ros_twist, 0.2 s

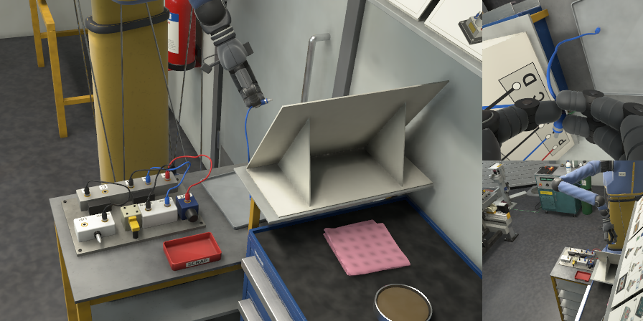R 881 -184 322, 55 20 -81, -75 54 -38, 0, tips 0 -12 160, 15 3 157, -15 11 161. Base. Camera 1937 -1088 1116, -63 52 -57, 60 80 6

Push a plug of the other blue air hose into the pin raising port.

twist: {linear: {x: 0.001, y: -0.091, z: 0.093}, angular: {x: 1.02, y: -0.10, z: -1.07}}
gripper: {position: 0.000}
thumb: {thumb_x: 0.000, thumb_y: 0.000, thumb_z: 0.000}
index: {index_x: 0.000, index_y: 0.000, index_z: 0.000}
middle: {middle_x: 0.000, middle_y: 0.000, middle_z: 0.000}
cmd_vel: {linear: {x: 0.000, y: 0.000}, angular: {z: 0.00}}
